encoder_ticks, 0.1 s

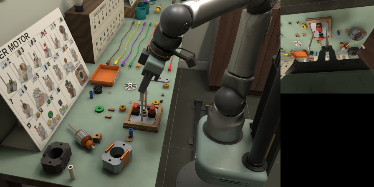R joints -54 -12 -5 108 -18 71 -128, 336 231 153, 36 -1 -93, 0 100 -1, 11. Torso joints 249. Camera 210 873 597, 17 -80 -58, -98 -20 0
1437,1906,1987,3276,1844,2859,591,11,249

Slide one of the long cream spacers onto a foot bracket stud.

1441,1907,1988,3336,1838,2798,609,7,249
